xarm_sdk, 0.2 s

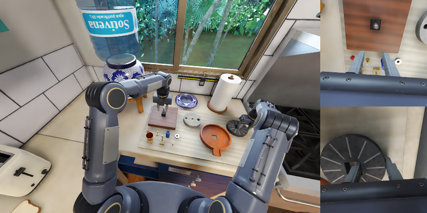R 566 -519 29, 0 0 -100, -9 -100 0, 49. L 556 50 167, 0 0 -100, -8 -100 0, 40. Base. Camera 56 8 695, 70 8 -71, 12 -99 0
right.set_servo_cartesian([566.0, -518.8, 28.7, 179.9, -0.2, -5.4])
right.set_gripper_position(380)
left.set_servo_cartesian([555.9, 50.4, 166.5, 179.9, -0.1, -4.3])
left.set_gripper_position(310)
base.move(0.0, 0.0, 0.0)

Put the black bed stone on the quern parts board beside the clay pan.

right.set_servo_cartesian([565.8, -517.5, 27.9, 180.0, -0.1, -5.4])
right.set_gripper_position(488)
left.set_servo_cartesian([555.7, 50.6, 166.7, 179.8, -0.1, -4.3])
